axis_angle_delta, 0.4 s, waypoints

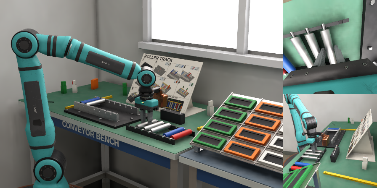R 471 -205 847, 0 0 -100, -29 96 0, 30. Base. Camera -496 -1936 1508, 46 85 -25, 88 -48 -1

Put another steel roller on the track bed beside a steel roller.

position: -0.1 0.6 1.8; gripper: 0.0
base: 0.0 0.0 0.0
